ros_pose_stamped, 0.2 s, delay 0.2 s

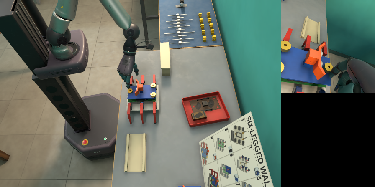R 380 -214 115, 5 -3 -100, -54 -84 0, 54, tips 15 -1 124, 15 93 125, 7 44 75, -10 40 66, -22 39 60. Base. Camera 426 -919 972, -2 58 -81, 98 -13 -12
pose: {position: {x: 0.3800, y: -0.2142, z: 0.1151}, orientation: {x: 0.960, y: -0.278, z: 0.029, w: 0.010}}
gripper: {position: 0.0540}
thumb: {thumb_x: 0.0151, thumb_y: -0.0008, thumb_z: 0.1241}
index: {index_x: 0.0147, index_y: 0.0927, index_z: 0.1253}
middle: {middle_x: 0.0067, middle_y: 0.0437, middle_z: 0.0747}
ring: {ring_x: -0.0098, ring_y: 0.0400, ring_z: 0.0663}
little: {little_x: -0.0216, little_y: 0.0388, little_z: 0.0598}
base: {forward: 0.0000, left: 0.0000, turn_left: 0.000}

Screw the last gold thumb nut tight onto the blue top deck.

pose: {position: {x: 0.3830, y: -0.2170, z: 0.1259}, orientation: {x: 0.962, y: -0.269, z: 0.033, w: 0.010}}
gripper: {position: 0.0578}
thumb: {thumb_x: 0.0152, thumb_y: -0.0007, thumb_z: 0.1241}
index: {index_x: 0.0220, index_y: 0.1015, index_z: 0.1249}
middle: {middle_x: 0.0066, middle_y: 0.0437, middle_z: 0.0747}
ring: {ring_x: -0.0099, ring_y: 0.0399, ring_z: 0.0665}
little: {little_x: -0.0214, little_y: 0.0388, little_z: 0.0598}
base: {forward: 0.0001, left: 0.0000, turn_left: 0.000}
